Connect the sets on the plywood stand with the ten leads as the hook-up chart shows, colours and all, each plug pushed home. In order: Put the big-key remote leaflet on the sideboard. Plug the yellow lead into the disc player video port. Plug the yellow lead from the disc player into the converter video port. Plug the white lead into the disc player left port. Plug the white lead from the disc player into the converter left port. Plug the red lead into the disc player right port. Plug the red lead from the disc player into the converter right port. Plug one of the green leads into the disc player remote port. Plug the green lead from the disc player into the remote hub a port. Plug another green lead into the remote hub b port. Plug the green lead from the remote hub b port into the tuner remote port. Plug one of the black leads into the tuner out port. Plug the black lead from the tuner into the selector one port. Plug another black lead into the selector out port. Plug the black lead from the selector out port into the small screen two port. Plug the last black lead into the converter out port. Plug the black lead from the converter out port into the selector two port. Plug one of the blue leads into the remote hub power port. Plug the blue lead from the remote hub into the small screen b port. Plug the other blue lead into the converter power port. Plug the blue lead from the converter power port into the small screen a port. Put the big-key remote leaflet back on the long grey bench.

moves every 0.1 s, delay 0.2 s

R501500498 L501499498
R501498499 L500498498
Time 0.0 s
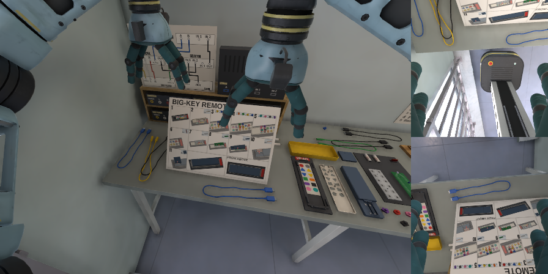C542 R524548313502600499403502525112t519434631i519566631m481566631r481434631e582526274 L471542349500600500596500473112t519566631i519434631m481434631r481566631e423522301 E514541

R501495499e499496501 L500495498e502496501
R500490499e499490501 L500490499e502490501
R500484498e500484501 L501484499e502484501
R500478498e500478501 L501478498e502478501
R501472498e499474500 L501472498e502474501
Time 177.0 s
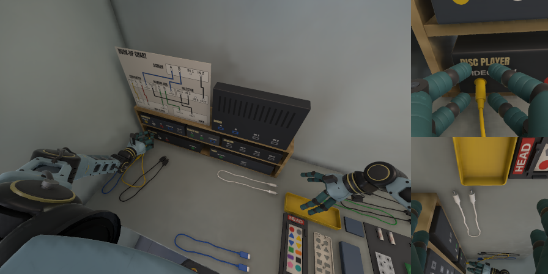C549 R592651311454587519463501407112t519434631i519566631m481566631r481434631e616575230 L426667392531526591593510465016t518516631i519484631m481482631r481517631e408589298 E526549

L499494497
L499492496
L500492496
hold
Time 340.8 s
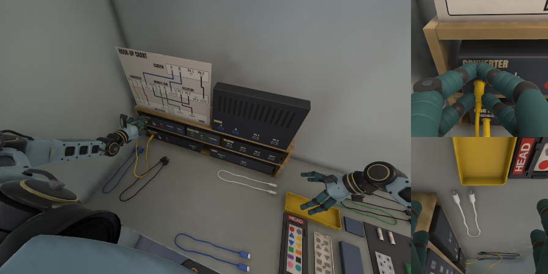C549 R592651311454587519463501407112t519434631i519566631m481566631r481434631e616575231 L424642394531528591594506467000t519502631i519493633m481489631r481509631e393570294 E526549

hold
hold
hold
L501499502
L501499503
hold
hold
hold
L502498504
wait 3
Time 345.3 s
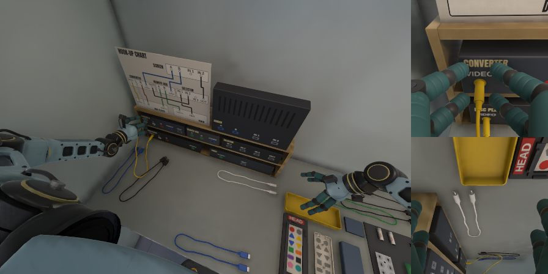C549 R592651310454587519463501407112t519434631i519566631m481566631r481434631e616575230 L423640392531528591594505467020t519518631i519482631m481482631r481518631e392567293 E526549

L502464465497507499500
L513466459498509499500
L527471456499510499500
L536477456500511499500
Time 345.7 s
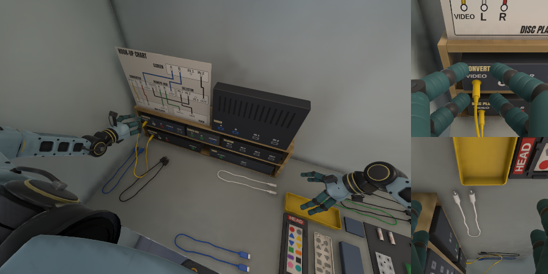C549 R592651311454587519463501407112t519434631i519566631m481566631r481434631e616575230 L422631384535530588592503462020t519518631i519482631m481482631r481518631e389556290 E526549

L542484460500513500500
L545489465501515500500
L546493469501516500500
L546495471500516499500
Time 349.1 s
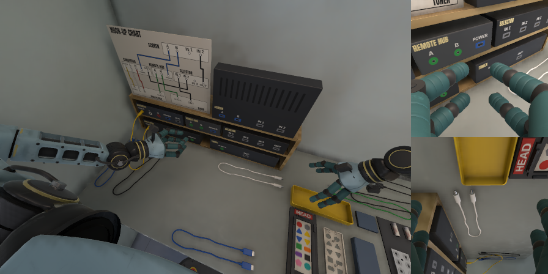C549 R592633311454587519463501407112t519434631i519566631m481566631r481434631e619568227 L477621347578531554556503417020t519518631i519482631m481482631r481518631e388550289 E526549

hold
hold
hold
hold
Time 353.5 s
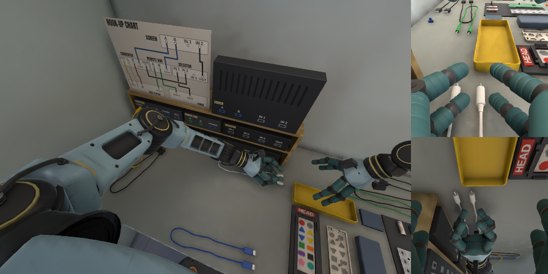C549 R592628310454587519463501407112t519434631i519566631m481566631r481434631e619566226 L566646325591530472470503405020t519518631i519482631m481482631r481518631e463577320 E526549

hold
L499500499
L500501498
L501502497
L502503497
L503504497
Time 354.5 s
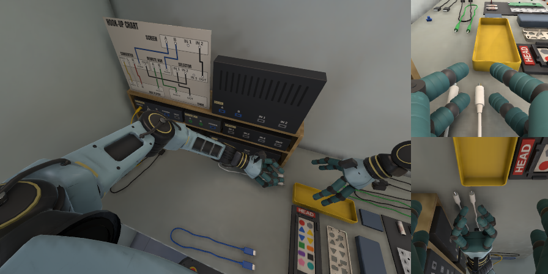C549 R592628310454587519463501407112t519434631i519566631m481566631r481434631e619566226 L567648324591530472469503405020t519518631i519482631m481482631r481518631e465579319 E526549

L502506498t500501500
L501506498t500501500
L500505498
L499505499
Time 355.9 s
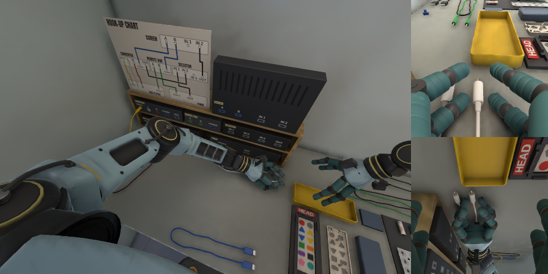C549 R592628310454587519463501407112t519434631i519566631m481566631r481434631e619566227 L569652323591531472469503405019t519518631i519482631m481482631r481517631e468582316 E526549

Lt500495500i500504500m500504500r500495500
Lt500495500i500504500m500504500r500495500
Lt500495500i500504500m500504500r500495500
Lt500495500i500504500m500504500r500494500
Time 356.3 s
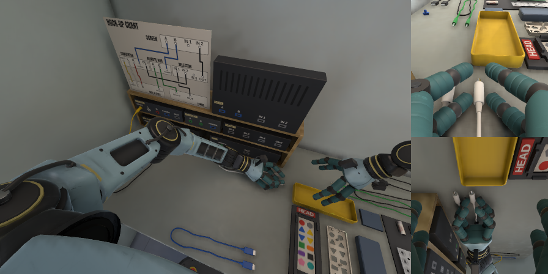C549 R592628311454587519463501407112t519434631i519566631m481566631r481434631e619566227 L569652324591531472469503405010t519512631i519486631m481485631r481515631e469582316 E526549

Lt500495500i500504500m500505500r500494499
Lt500496500i500504500m500499500r500499499
Lt500497500i500504500m500499500r500499499
Li500505500
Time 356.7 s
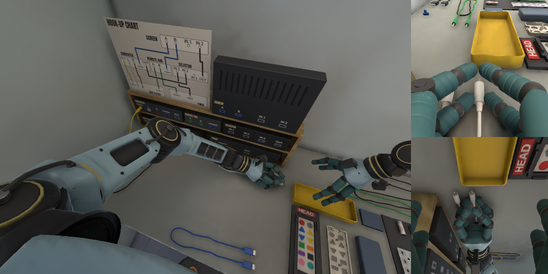C549 R592628311454587519463501407112t519434631i519566631m481566631r481434631e619566227 L569652324591531472469502405000t519506631i519491631m481487632r481513632e469582316 E526549

L499500499t500497498i500504498m500506498r500493498
Lt500494497i500507496m500510496r500489496
Li500507496m500510496
Lm500510496
Lm500510497r500490496
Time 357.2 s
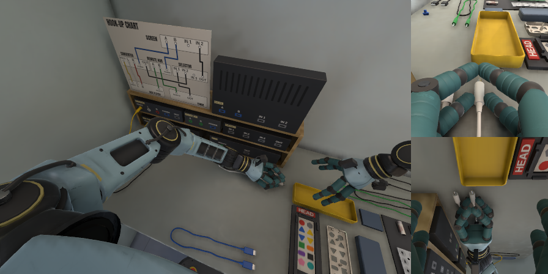C549 R592628311454587519463501407112t519434631i519566631m481566631r481434631e619566227 L569652323591531472469502405000t519505631i519492631m481488631r481512631e469582316 E526549

hold
hold
hold
hold
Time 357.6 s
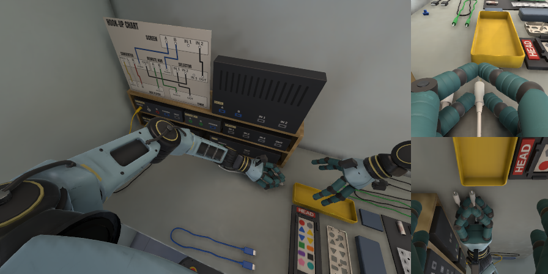C549 R592628311454587519463501407112t519434631i519566631m481566631r481434631e619566227 L569652323591531472469502405000t519504631i519492631m481488631r481512631e469582316 E526549

L496492500
L493484501
L487477503500499499500
L481476503500497499500
L473478503500495499500
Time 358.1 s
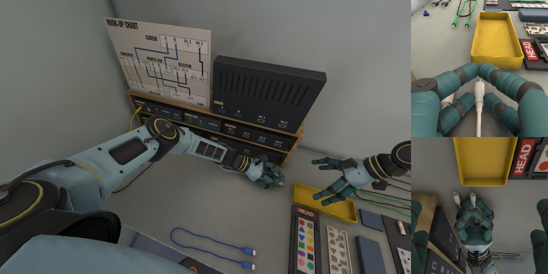C549 R592628310454587519463501407112t519434631i519566631m481566631r481434631e619566226 L568649324591531472470503405000t519504631i519492631m481488631r481512631e465579318 E526549

L467481501500493500500
L462484501500492500500
L458487501500492500500
L453490500500492499500
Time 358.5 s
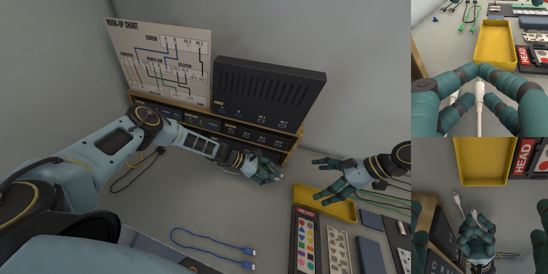C549 R592628310454587519463501407112t519434631i519566631m481566631r481434631e619566226 L561644325592531477475503403000t519504631i519492631m481488631r481512631e456575322 E526549

L450494500499491499500
L450495501499491499500
L451496502500491499500
L453496502500489500500
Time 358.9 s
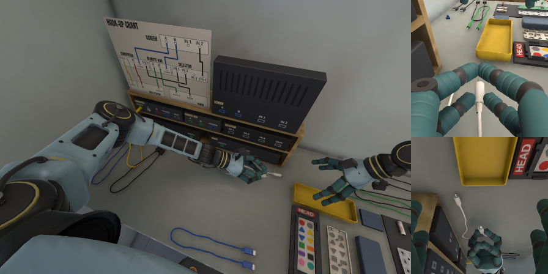C549 R592628310454587519463501407112t519434631i519566631m481566631r481434631e619566226 L548640325594531486484503401000t519504631i519492631m481488631r481512631e438574322 E526549

L455497502500487500500
L455497501500485500500
L454498500500484499500
L453498500500483499500
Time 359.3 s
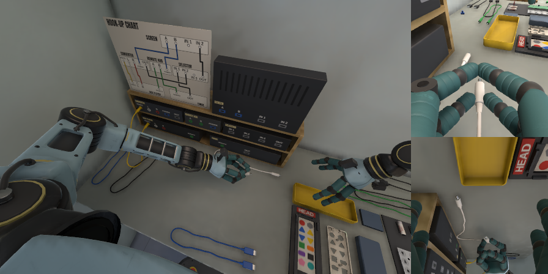C549 R592628310454587519463501407112t519434631i519566631m481566631r481434631e620566227 L533639326595531498497503400000t519504631i519492631m481488631r481512631e421575316 E526549

L453499500500483500500
L452499501500483500500
L452499502500483500500
L453499503501483500500
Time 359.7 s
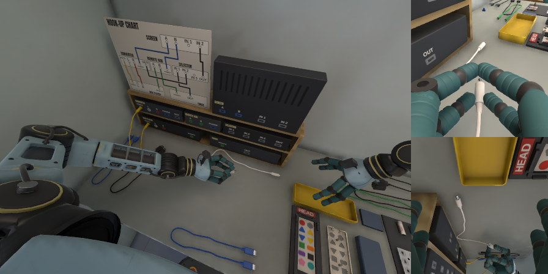C549 R592628311454587519463501407112t519434631i519566631m481566631r481434631e620566227 L519638327594531515515502401000t519504631i519492631m481488631r481512631e405577305 E526549

L455499505501482500500
L457499508501482500500
L460499511500482500500
L462499515501482500500
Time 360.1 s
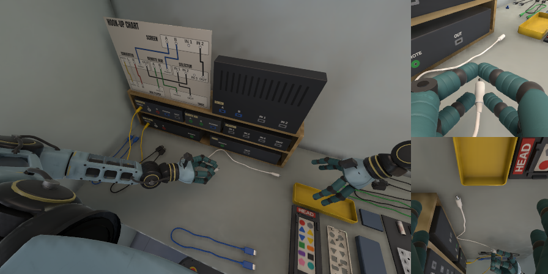C549 R592628311454587519463501407112t519434631i519566631m481566631r481434631e620566227 L504638328589531532533502406000t519504631i519492631m481488631r481512631e396574295 E526549

L463499518502482501500
L463501517503483502500
L462503515503483502500
L460503515503483503500
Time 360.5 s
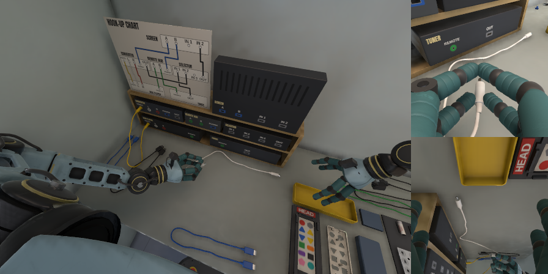C549 R592628311454587519463501407112t519434631i519566631m481566631r481434631e620566227 L491638333581531549551503414000t519504631i519492631m481488631r481512631e392568292 E526549

L460503516502482503500
L461504518502482503500
L462506520503482502500
L463507520503483502500
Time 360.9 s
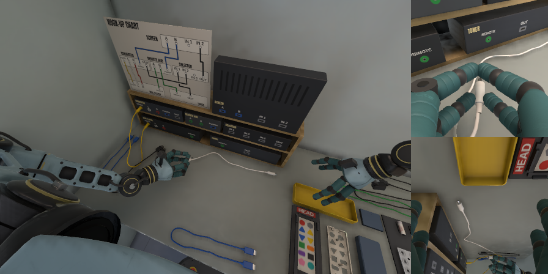C549 R592628311454587519463501407112t519434631i519566631m481566631r481434631e620566227 L479639339570531564566507425000t519504631i519492631m481488631r481512631e390564291 E526549

L464508519503483502500
L466508519503484503500
L468509521503486504500
L470510525504488505500
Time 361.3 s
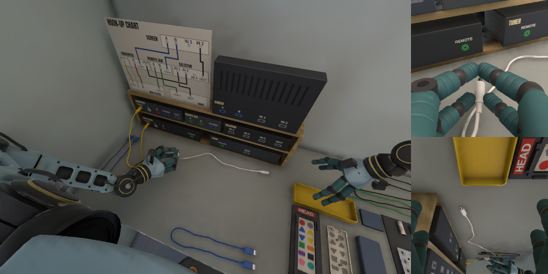C549 R592628311454587519463501407112t519434631i519566631m481566631r481434631e620566227 L465641346554531578580511441000t519504631i519492631m481489631r481512631e389563290 E526549

L473512528504490506500
L479511527504492506500
L485510522503493505500
L491506514
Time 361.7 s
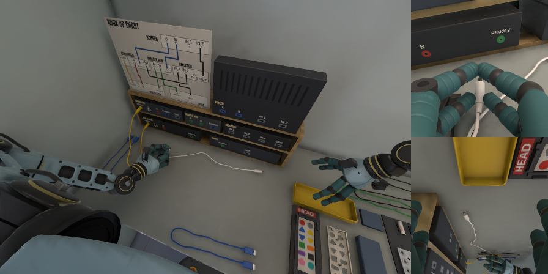C549 R592628311454587519463501407112t519434631i519566631m481566631r481434631e620566227 L457644354543530585585517451000t519504631i519492631m481489631r481512631e390565291 E526549

L495503507
hold
hold
hold
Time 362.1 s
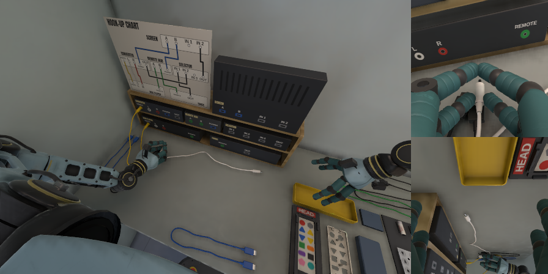C549 R592628311454587519463501407112t519434631i519566631m481566631r481434631e620566227 L453647360537530588587522456000t519504631i519492631m481489631r481512631e391568291 E526549

hold
hold
hold
L501499498
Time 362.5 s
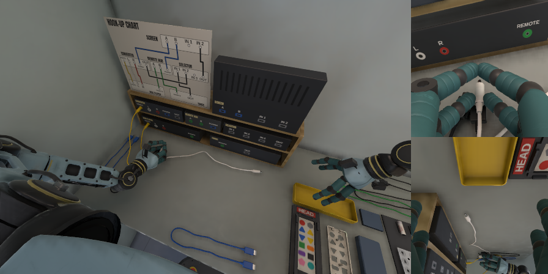C549 R592628311454587519463501407112t519434631i519566631m481566631r481434631e620566227 L453647360537530588587522456000t519504631i519492631m481489631r481512631e391568291 E526549

hold
hold
hold
hold
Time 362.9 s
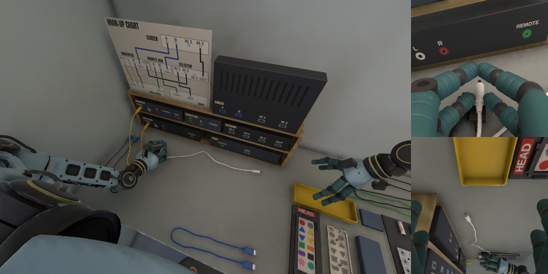C549 R592628311454587519463501407112t519434631i519566631m481566631r481434631e620566227 L453647360537530588587522456000t519504631i519492631m481489631r481512631e391568291 E526549

hold
hold
hold
hold
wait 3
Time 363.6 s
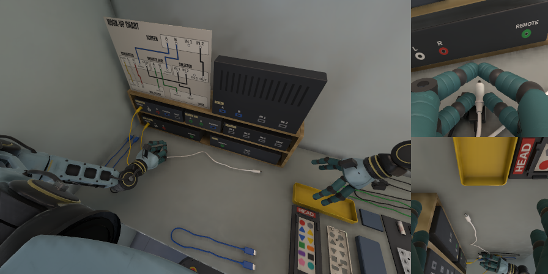C549 R592628311454587519463501407112t519434631i519566631m481566631r481434631e620566227 L453647360537530588587522456000t519504631i519492631m481489631r481512631e391568291 E526549

hold
hold
hold
hold
hold
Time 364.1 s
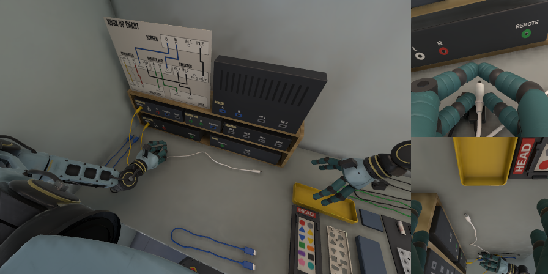C549 R592628311454587519463501407112t519434631i519566631m481566631r481434631e620566227 L453647360537530588587522456000t519504631i519492631m481489631r481512631e391568291 E526549

hold
hold
hold
hold
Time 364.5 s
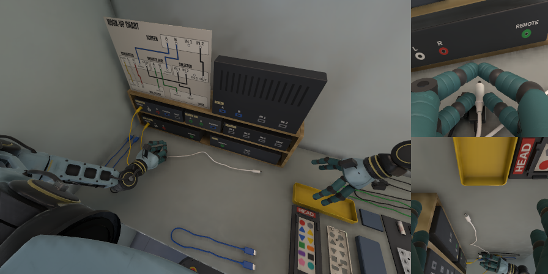C549 R592628311454587519463501407112t519434631i519566631m481566631r481434631e620566227 L453647360537530588587522456000t519504631i519492631m481489631r481512631e391568291 E526549

hold
hold
hold
L501501500
L502503500
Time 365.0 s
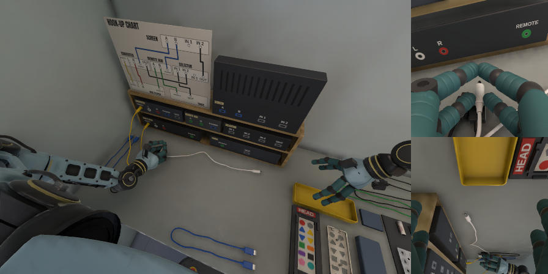C549 R592628311454587519463501407112t519434631i519566631m481566631r481434631e620566227 L453647360537530588587522456000t519504631i519492631m481489631r481512631e391568291 E526549

L502504500
L501504500
L500503499
L500503499
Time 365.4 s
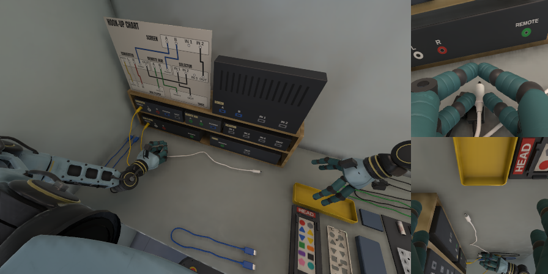C549 R592628311454587519463501407112t519434631i519566631m481566631r481434631e620566227 L453648360537530588587522456000t519504631i519492631m481489631r481511631e391569291 E526549

hold
hold
hold
hold
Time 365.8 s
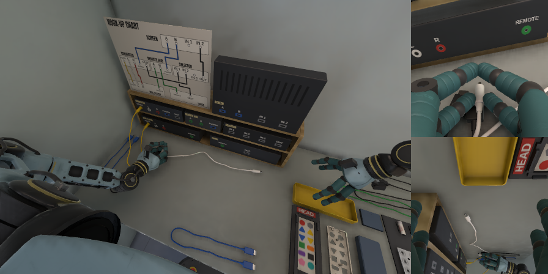C549 R592628311454587519463501407112t519434631i519566631m481566631r481434631e620566227 L453649360537530588587522456000t519504631i519492631m481489631r481511631e392570291 E526549

hold
hold
hold
Lt500496498i500506497m500508497r500491497
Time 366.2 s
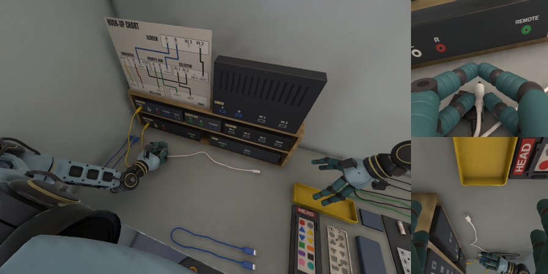C549 R592628311454587519463501407112t519434631i519566631m481566631r481434631e620566227 L453649360537530588587522456000t519504631i519492631m481489631r481511631e392570291 E526549

Li500505498m500507497r500492497
L500500499t500497499i500504499m500506498r500493498
Lr500494498
Lt500498499i500504498m500505498
L500501499i500504498
Li500503498
Li500503499m500505498r500495498
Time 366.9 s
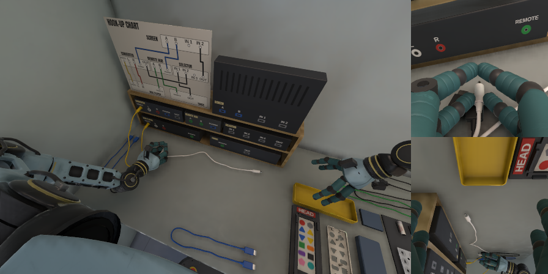C549 R592628311454587519463501407112t519434631i519566631m481566631r481434631e620566227 L453649360537530588587522456000t519505631i519492631m481488632r481512631e392570291 E526549

L499500500
hold
hold
hold
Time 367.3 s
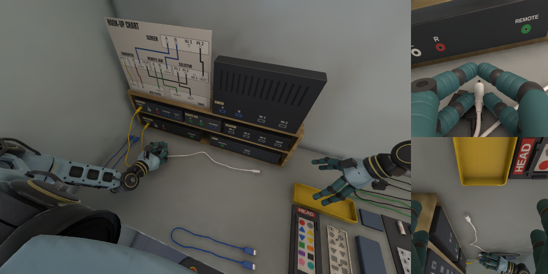C549 R592628311454587519463501407112t519434631i519566631m481566631r481434631e620566227 L453649360537530588587522456000t519505631i519491631m481488632r481511631e392570291 E526549

hold
L500500499
hold
L500501499
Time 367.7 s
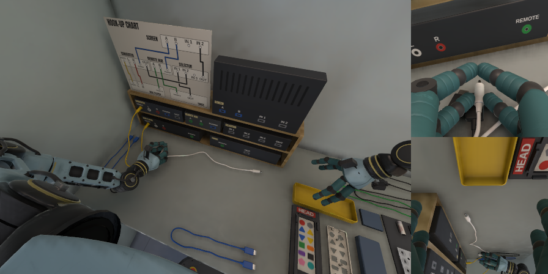C549 R592628311454587519463501407112t519434631i519566631m481566631r481434631e620566227 L453649360537530588587522456000t519505631i519491631m481488631r481511631e392570291 E526549

hold
hold
hold
hold
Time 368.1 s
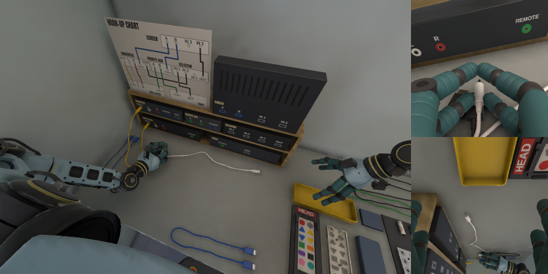C549 R592628311454587519463501407112t519434631i519566631m481566631r481434631e620566227 L453650360537530588587522456000t519505631i519491631m481488631r481511631e392570291 E526549

hold
hold
L500501500
hold
hold
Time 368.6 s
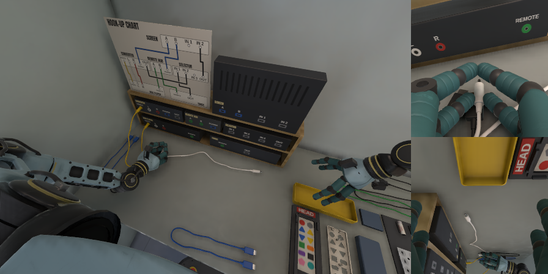C549 R592628311454587519463501407112t519434631i519566631m481566631r481434631e620566227 L453650360537530588587522456000t519505631i519491631m481488631r481511631e392570291 E526549

hold
Lt500499500i500502499m500504499r500496499
Lt500504500i500499499m500502499r500498499
L500500499t500507500i500496500m500500499r500501500
Lt500507500
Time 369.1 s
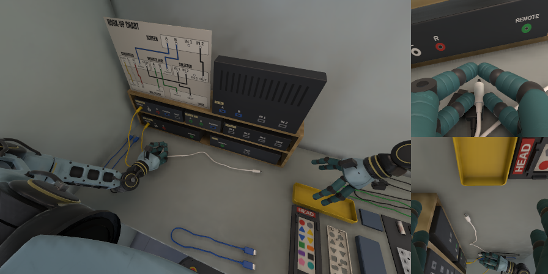C549 R592628311454587519463501407112t519434631i519566631m481566631r481434631e620567227 L453650360537530588587522456000t519505631i519491631m481488632r481512631e392571292 E526549

hold
Lr500500499
L500500499m500501500
hold
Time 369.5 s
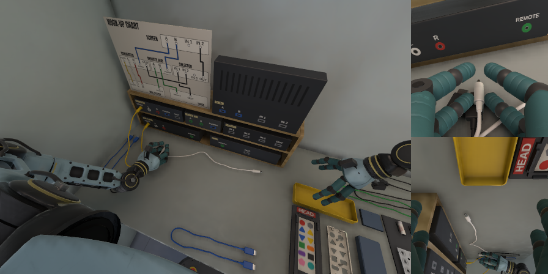C549 R592628311454587519463501407112t519434631i519566631m481566631r481434631e620566227 L453650360537530588587522456008t519512631i519488631m481487631r481513631e392571291 E526549

hold
hold
L500500499
hold
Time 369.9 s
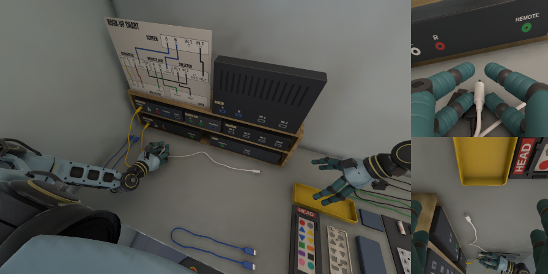C549 R592628311454587519463501407112t519434631i519566631m481566631r481434631e620566227 L453650360537530588587522456009t519513631i519488631m481487631r481513631e392571291 E526549

L500500499r500499500
hold
hold
hold
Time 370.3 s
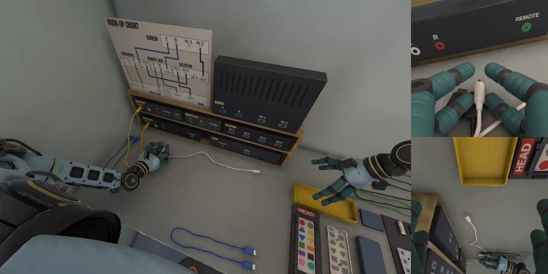C549 R592628311454587519463501407112t519434631i519566631m481566631r481434631e620566227 L453650360537530588587522456009t519513631i519488631m481487631r481513631e392571291 E526549

Lt500502500i500498500m500500499r500501500
hold
L500499499m500499500
L500498499
L499497499
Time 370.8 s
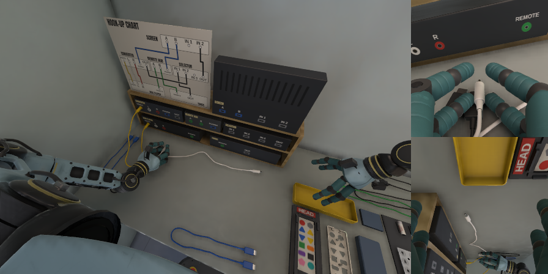C549 R592628311454587519463501407112t519434631i519566631m481566631r481434631e620566227 L453650360537530588587522456011t519514631i519486631m481487631r481514631e392571291 E526549

L499496499
L500496500
hold
hold
